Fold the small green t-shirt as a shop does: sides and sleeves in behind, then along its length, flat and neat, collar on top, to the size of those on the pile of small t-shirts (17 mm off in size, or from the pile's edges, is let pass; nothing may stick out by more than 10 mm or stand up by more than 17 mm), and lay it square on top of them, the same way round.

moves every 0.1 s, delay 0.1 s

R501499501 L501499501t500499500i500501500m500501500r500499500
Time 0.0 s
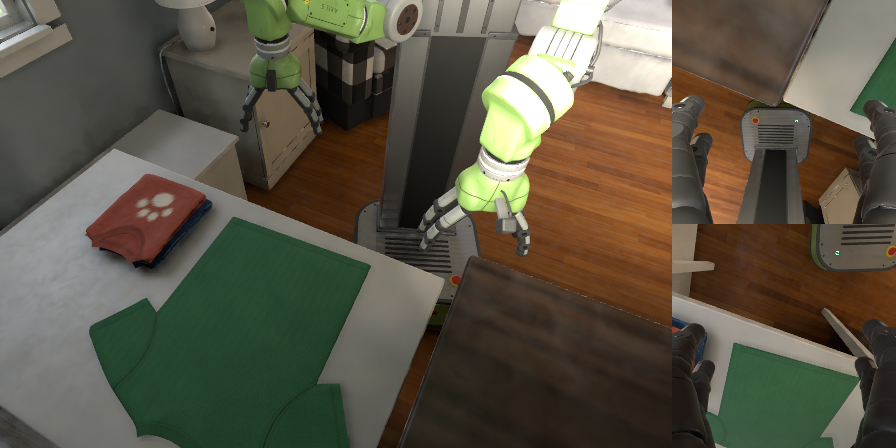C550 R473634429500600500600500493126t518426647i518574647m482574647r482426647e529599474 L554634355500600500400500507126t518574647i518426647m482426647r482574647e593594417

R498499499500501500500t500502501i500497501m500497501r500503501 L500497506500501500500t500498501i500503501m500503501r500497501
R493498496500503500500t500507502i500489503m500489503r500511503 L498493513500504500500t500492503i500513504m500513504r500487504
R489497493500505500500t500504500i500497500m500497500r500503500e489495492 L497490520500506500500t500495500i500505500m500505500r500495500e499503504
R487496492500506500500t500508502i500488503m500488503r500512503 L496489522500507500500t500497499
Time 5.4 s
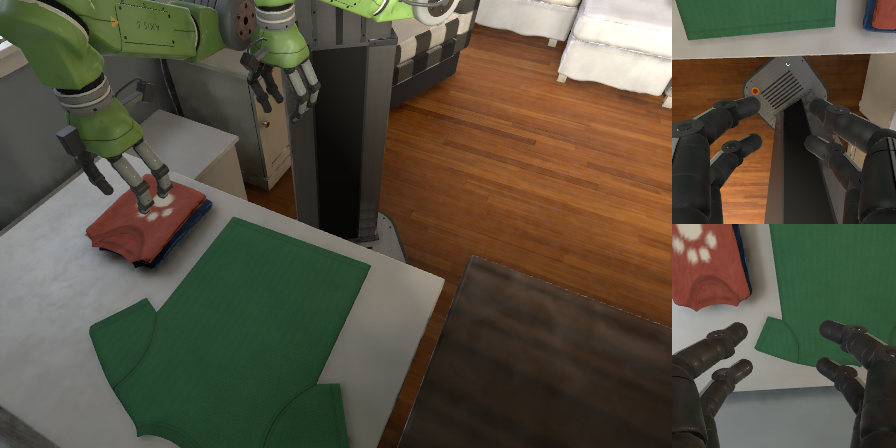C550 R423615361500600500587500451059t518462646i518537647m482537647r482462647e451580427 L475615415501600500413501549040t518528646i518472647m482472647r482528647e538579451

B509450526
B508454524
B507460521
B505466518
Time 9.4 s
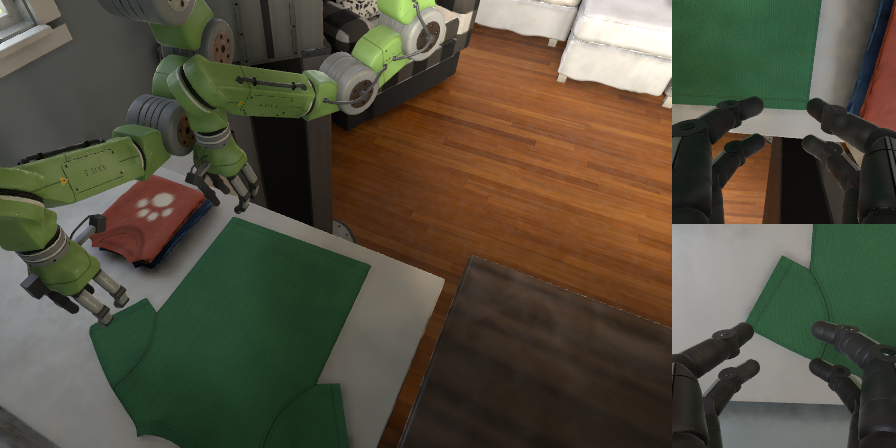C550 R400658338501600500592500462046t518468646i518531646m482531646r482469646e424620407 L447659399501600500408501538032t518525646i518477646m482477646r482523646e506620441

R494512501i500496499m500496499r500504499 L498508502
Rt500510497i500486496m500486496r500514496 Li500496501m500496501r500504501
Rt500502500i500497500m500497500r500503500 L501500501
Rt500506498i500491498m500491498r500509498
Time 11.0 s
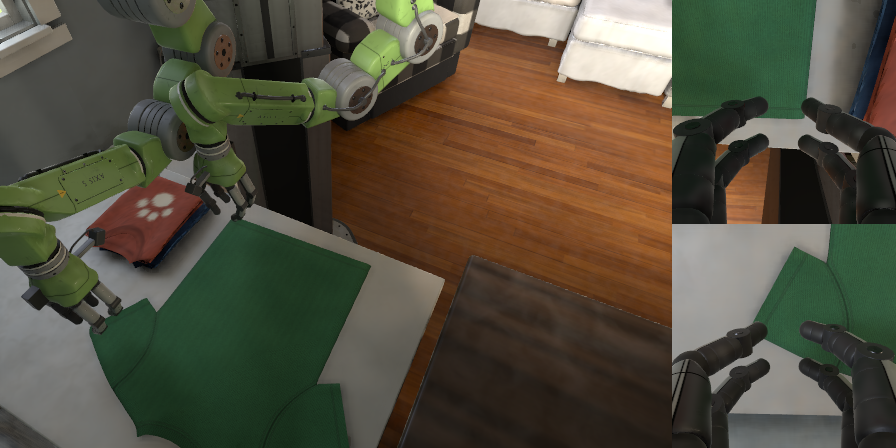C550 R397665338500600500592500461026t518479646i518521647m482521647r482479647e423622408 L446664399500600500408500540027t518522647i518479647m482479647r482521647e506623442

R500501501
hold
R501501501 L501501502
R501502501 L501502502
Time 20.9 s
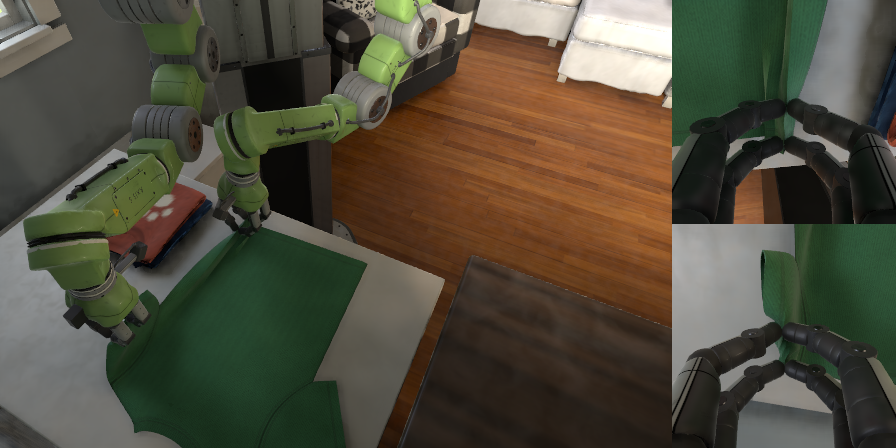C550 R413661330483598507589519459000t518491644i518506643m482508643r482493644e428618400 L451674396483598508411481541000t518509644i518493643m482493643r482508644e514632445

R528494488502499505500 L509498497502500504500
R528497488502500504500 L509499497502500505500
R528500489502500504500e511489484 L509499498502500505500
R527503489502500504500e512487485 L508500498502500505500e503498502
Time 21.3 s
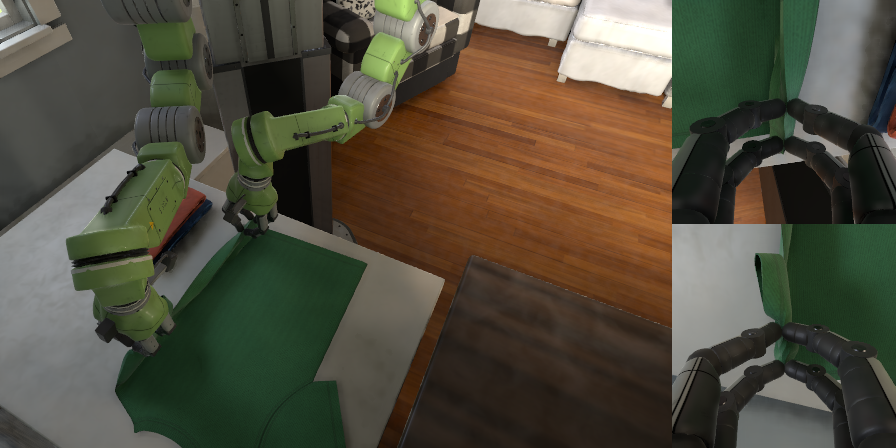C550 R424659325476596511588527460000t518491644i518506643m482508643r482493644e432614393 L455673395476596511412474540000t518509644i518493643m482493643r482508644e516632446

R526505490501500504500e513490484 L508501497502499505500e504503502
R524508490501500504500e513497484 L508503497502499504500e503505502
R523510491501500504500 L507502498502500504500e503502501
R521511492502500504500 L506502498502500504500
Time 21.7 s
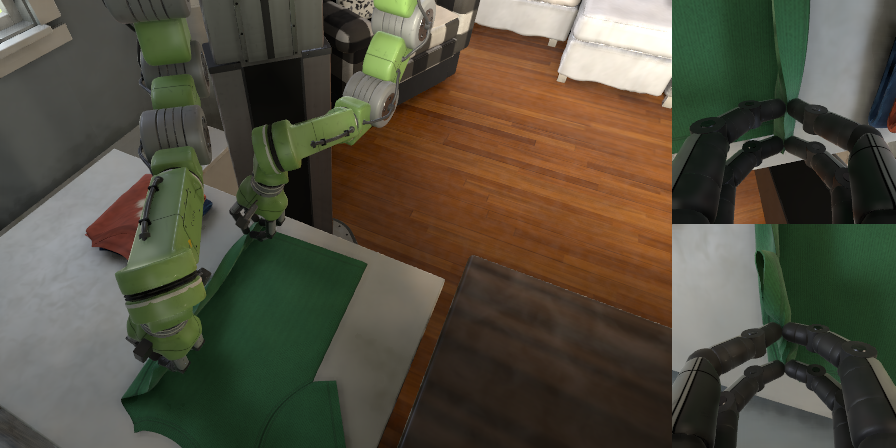C550 R435661320469594514586534461000t518491644i518506643m482508643r482493644e437610386 L458674393470594514414467539000t518509644i518493643m482493643r482508644e518633447

R518512493502500504500 L506503498502500504500
R515513493501500504500 L505504499502500504500
R513514495501499504500 L504504499502500504500
R511514496501499503500 L503504500501500504500
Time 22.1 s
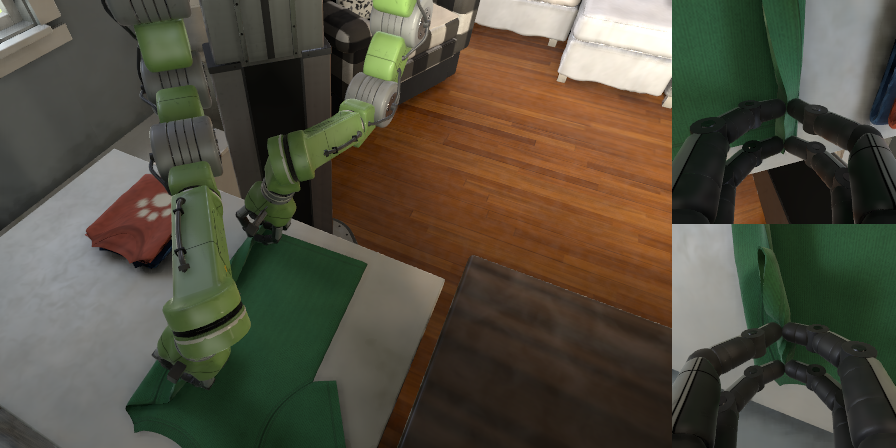C550 R443666317463591517583541462000t518491644i518506643m482508644r482493644e443611380 L460675392464592517416460537000t518509644i518494643m482493643r482508644e519633448

R509513497501500503500 L503504500501500504500
R507512498500500503500 L502504500501500503500
R505512499500500502500 L502503500501500503500
R504512500501500502500 L502503501501500503500
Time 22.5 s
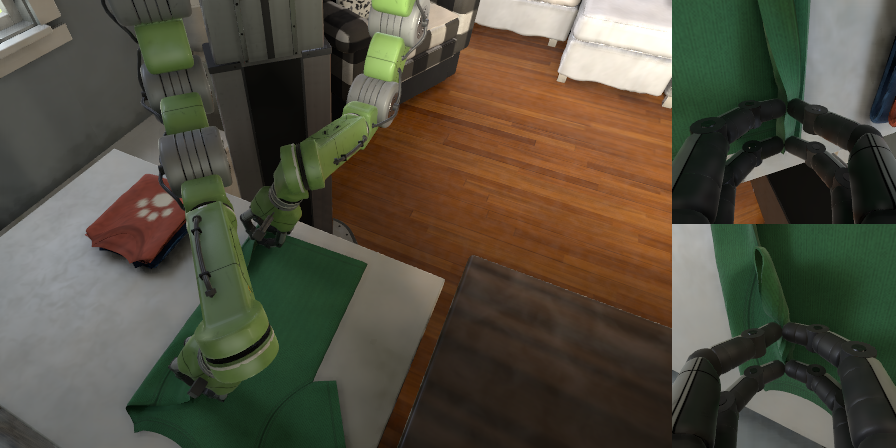C550 R447672315458589519581546463000t518491644i518506643m482508644r482493644e446613376 L461676392459589519419455537000t518509644i518494643m482493643r482508644e520634448

R502510500501500502500 L501503501501500503500
R501509500 L500502500501500502500
R501507500500500501500 L500502501501500501500
R501504501 L500501501
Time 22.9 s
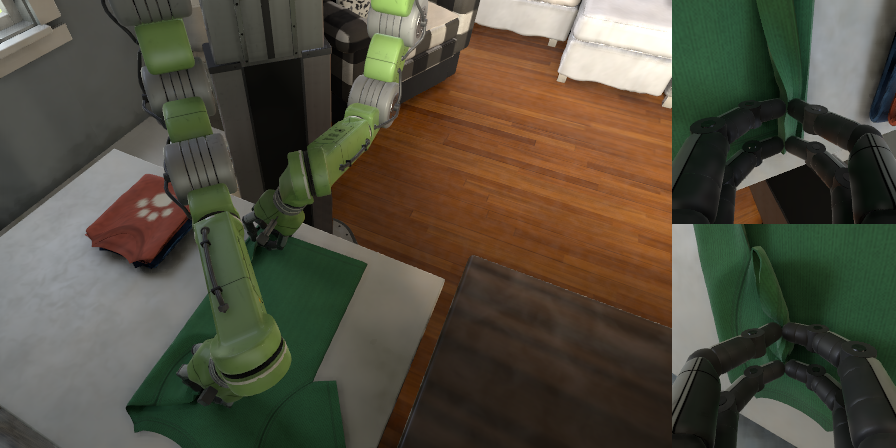C550 R448677315456587520580549464000t518491644i518506643m482508644r482493644e448615374 L461678392456587520420451536000t518509644i518494643m482493643r482509644e520635449

hold
hold
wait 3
R499499501500500501500
R499500500
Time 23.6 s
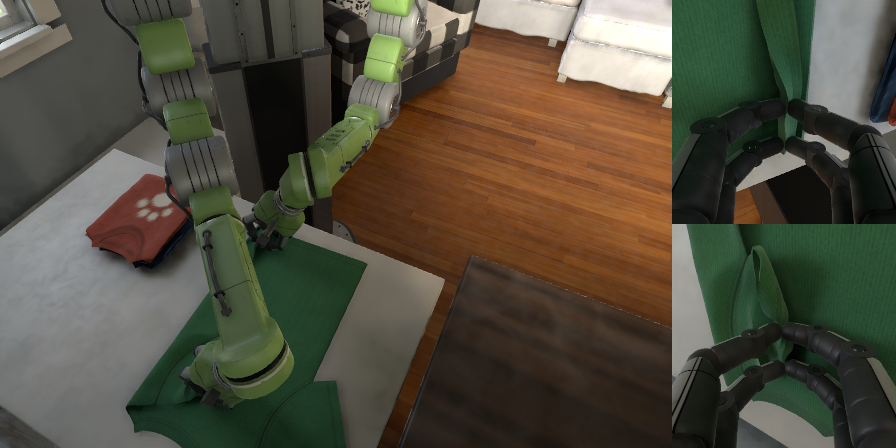C550 R448678315455587520579549464000t518491644i518506643m482508644r482493644e448615373 L461678392456587521420451536000t518509644i518494643m482493643r482509644e520635449

hold
hold
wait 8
L501500501500500501500
R501499500 L502500500
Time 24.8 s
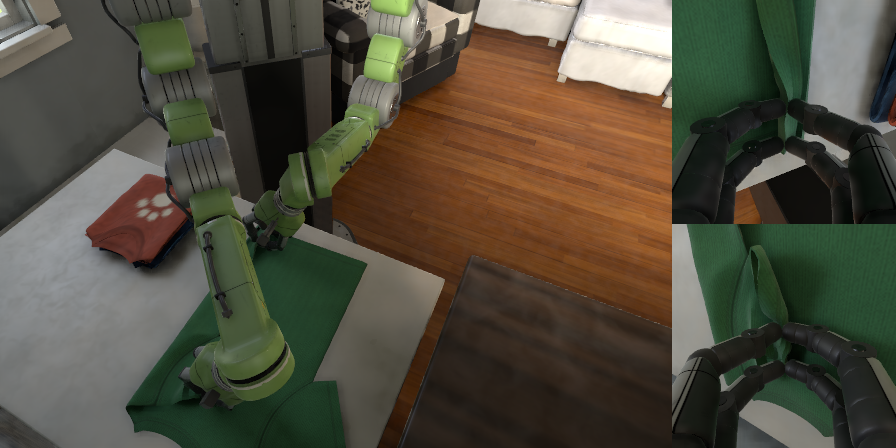C550 R448678314455587520579550464000t518491644i518506643m482508644r482493644e448615373 L461678392456587521420451536000t518509644i518494643m482493643r482509644e520635449

R503498500500499500500 L503499500500500501500
R504498499 L503499499
R504499499 L503499499
R504499499 L503499500
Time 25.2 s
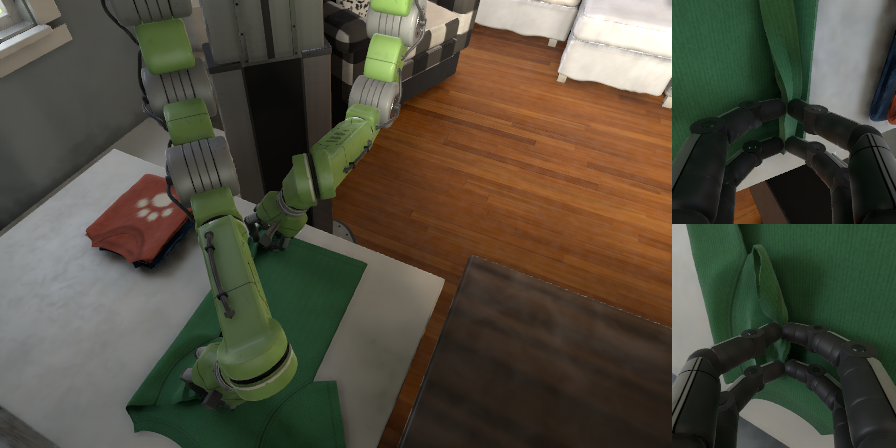C550 R449678314454587520579550465000t518491644i518506643m482508644r482493644e449615373 L462678391454587521421450536000t518509644i518494643m482493643r482509644e521635449

R503499500500500499500t500519490i500475485m500474485r500526485 L502500500
R502499500499500497500i500476486m500475486r500524486 L502500500498500497500
R502498500497500494500t500518491i500477487m500476487r500523487 L502499500497500494500t500483491i500522487m500523487r500475486
R502498500496500492500t500513494i500483492m500482491r500517491 L502498501496500492500t500486494i500518491m500519491r500480490
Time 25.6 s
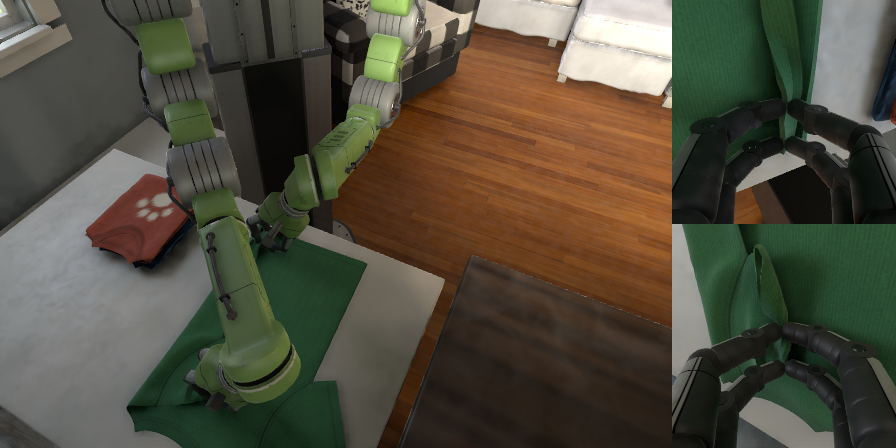C550 R450678313456588520580548464000t518491644i518506643m482508644r482493644e449615372 L464678391456587520420451536000t518509644i518494643m482493643r482509644e521635449

R502498500496500492500t500502499i500498499m500496499r500503499 L502499501496500492500t500488494i500516492m500517492r500482491
R501498500497500492500t500494501i500508502m500506502r500493502 L501499500496501492500t500492497i500510496m500511496r500487495
R502498500496501492500t500493502i500509503m500508503r500492503 L502499499497500492500t500501500i500499501m500499500r500499500
R502499500496501492500t500489502i500513503m500512502r500488502 L502499499497500492500t500508502i500490503m500490503r500508502
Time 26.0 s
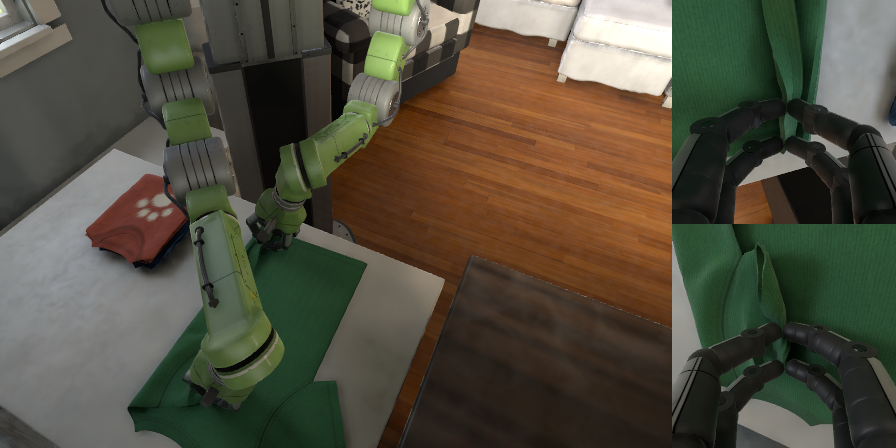C550 R451678313466593515585537462001t518490645i518508644m482508645r482491644e446618376 L465678390466593515416463539000t518509645i518493643m482493644r482509644e520634449

R502499500497500492500t500495501i500506501m500507501r500494501 L502500500496500492500t500507502i500490503r500508502
R501499500497500492500t500495500i500506500m500506500r500494500 L502499500496500492500t500510502i500486503m500487503r500512502
R502499501496500492500t500498500i500502500m500502500r500498500 L502499501496500492500t500503501i500494501m500495501r500505501
R502499500496500492500t500496500i500505500m500504500r500495500 L502500500496500492500t500506500i500493500m500494500r500507500
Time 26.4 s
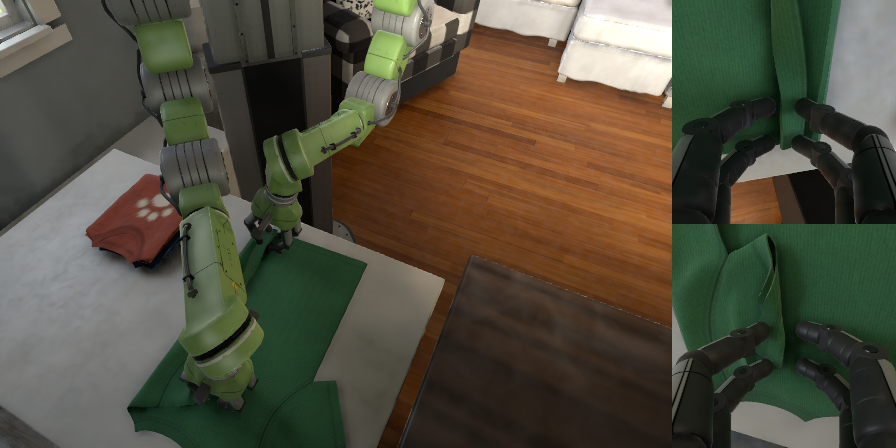C550 R452678312478597511588525460020t518481647i518518646m482519647r482482646e443621379 L466678390477597510412475540017t518517647i518484646m482483647r482516646e519633448

R502499500496500493500t500497500 L501500500496500493500
R501499500498500495500m500503500 L501499500498500496500
hold
hold
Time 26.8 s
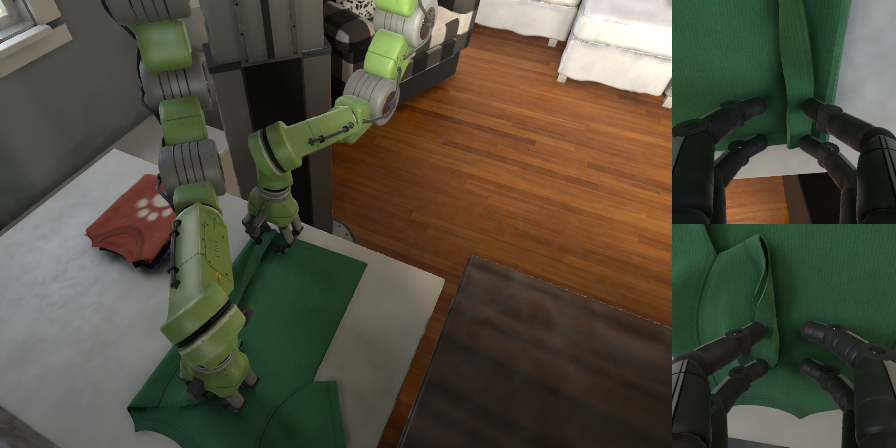C550 R453678312487599506590514459029t518478647i518522646m482522647r482478646e440624382 L467678389486599506410485541029t518523647i518477646m482478647r482522646e518632448

L500500501
hold
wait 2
R502500500499500500500 L502499500499500499500
R505500499499500499500 L505499499499500498500
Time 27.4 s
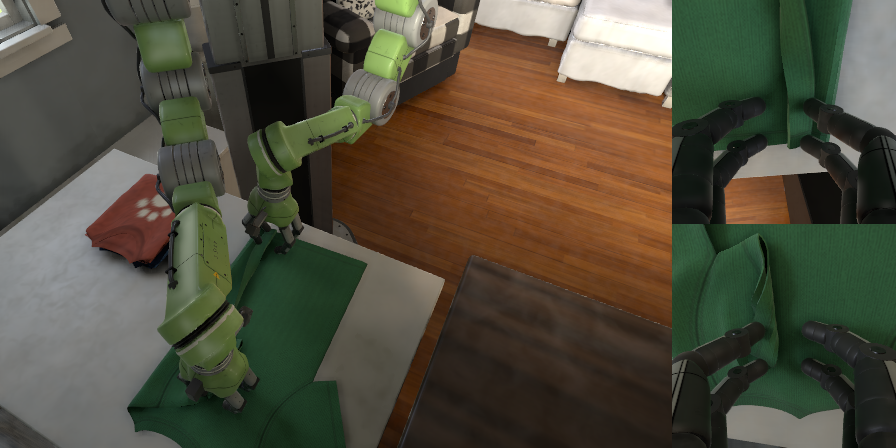C550 R453678312488599506590514459029t518477647i518523646m482523647r482477647e440624382 L467678389486599506410485541030t518523647i518477646m482477647r482523646e518632448

R507499499499500498500 L506500498499500498500
R507498498499500498500 L507500498499500497500
R508499497498500497500 L508499498499500497500
R509499497498500497500 L509499497499500497500
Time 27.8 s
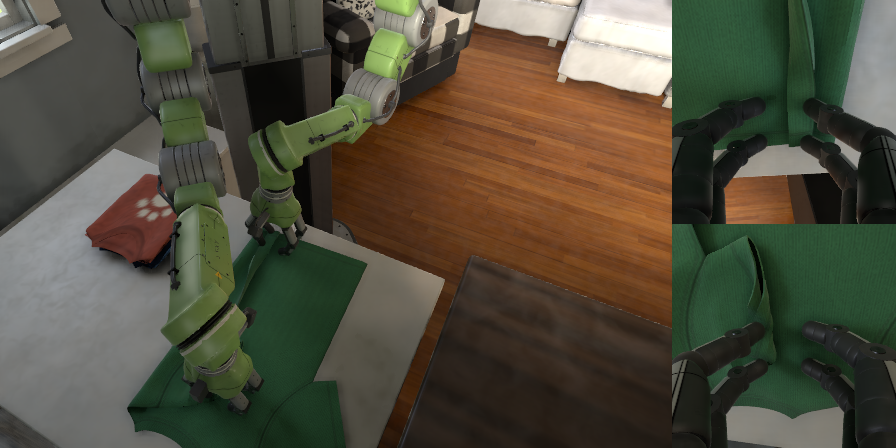C550 R456678311490599505591511459029t518477647i518523646m482523647r482477647e441624382 L469678388490599504410489541030t518523647i518477646m482477647r482523646e518631448

R510499497499500497500 L510499496498500497500
R510499496499500497500 L510499496498500496500
R510499496498500497500 L509499497498500496500
R509499497498500497500 L509500497499500497500
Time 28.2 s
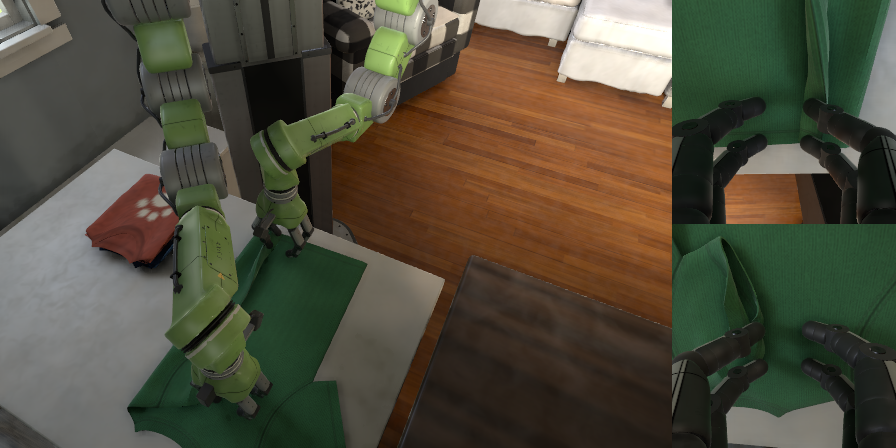C550 R460678309494600503591507459029t518477647i518523646m482523647r482477646e442624380 L473677386494600502409494541030t518523647i518477646m482477647r482523646e519630448

R508499498498500497500 L508500497499500497500
R508499498498500497500 L507500498499500497500
R507500498 L506499498499500497500
R505499498499500498500 L506499498499500498500
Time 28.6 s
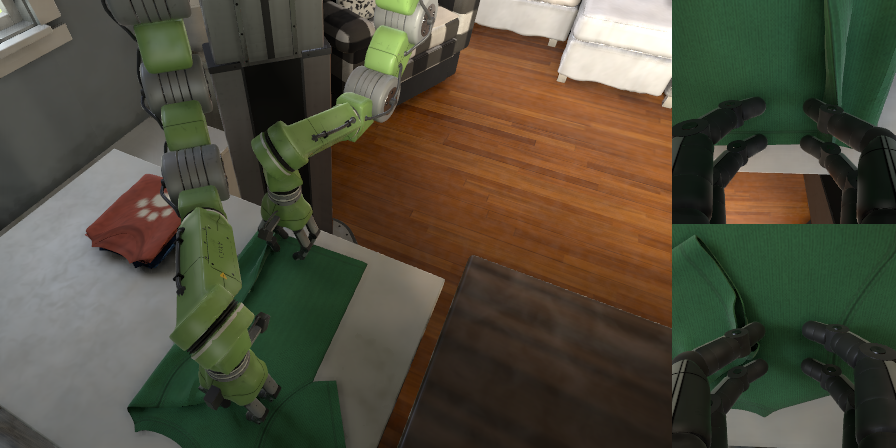C550 R464678307498600500591502459029t518477647i518523646m482523647r482477646e442625380 L477678385499600501409498541030t518523647i518477646m482477647r482523646e519630448

R503499499
hold
hold
hold
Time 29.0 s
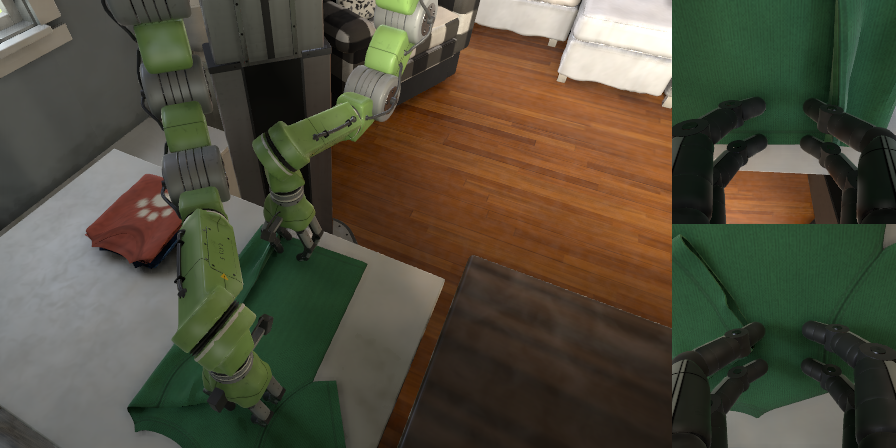C550 R465678307500600500591500459029t518477647i518523646m482523647r482477646e442625380 L478677384500600500409500541030t518523647i518477646m482477647r482523646e519629448

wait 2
R505498499 L505500499
R510497497 L510499496
R513496496 L514499494
R515495495 L516499494499500500500
